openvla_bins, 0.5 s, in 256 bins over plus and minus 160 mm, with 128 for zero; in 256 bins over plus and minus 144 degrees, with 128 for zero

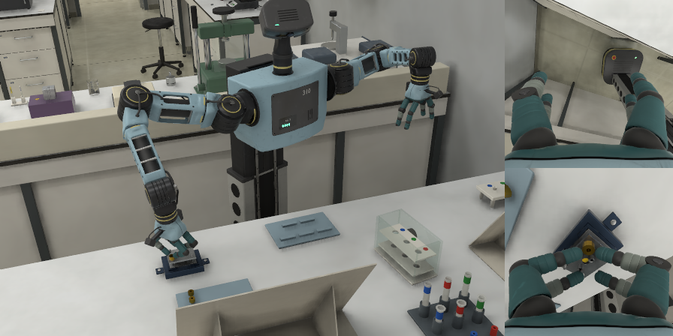R -213 241 1525, 11 81 58, -86 -22 46, 14, tips 19 -15 109, 19 15 110, -19 15 109, -19 -15 109. L 565 -170 1883, 4 88 48, -81 31 -50, 112, tips 19 66 131, 19 -66 131, -19 -66 131, -19 66 131. Base. Camera 988, -4 -88 -48

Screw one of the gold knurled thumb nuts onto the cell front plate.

112 130 125 126 82 103 32 128 128 128 128 128 128 128 128 128 128 128 128 128 128 128 128 128 128 255 128 128 128 128 128 128 128 128 128 128 128 128 128 128 128
